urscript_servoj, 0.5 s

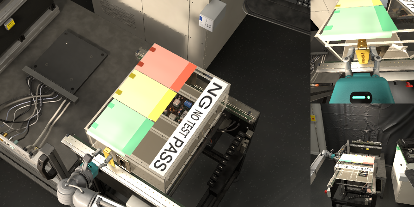R joints -9 268 303 -73 -99 -87, 1086 -14 950, -1 -96 -29, -100 1 0, 36. Torso joints 506. Camera 519 395 2530, 29 -38 -88, -82 -56 -3
servoj([-0.1650, 0.268, 0.303, -1.2750, -1.7343, -1.5211])
rq_move(124)
set_torso([0.506])

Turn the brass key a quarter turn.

servoj([-0.1489, 0.266, 0.301, -1.2783, -1.7191, -1.5264])
